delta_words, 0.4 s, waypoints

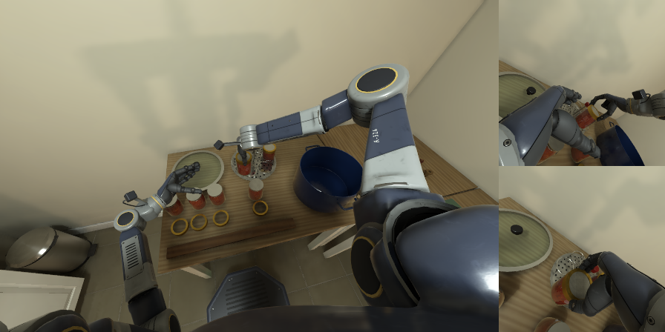R -26 548 478, 1 100 0, -18 1 98, 63, tips 14 9 124, 24 86 125, 7 87 126, -10 43 56, -22 42 51. L -190 507 337, 96 7 26, 26 0 -96, 96, tips 15 12 123, 21 -105 124, 4 -106 125, -13 -107 121, -28 -103 103. Base. Camera 743, 0 79 61, 100 0 0

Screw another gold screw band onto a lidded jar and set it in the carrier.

R right 12 down 11 away 18 ccw 29 tipleft 1 close 15t502535493i497482499m500482497r500500500l500500500 L right 0 tipaway 0t500500500i500500500m500500499r500500500l500498499 B500500500
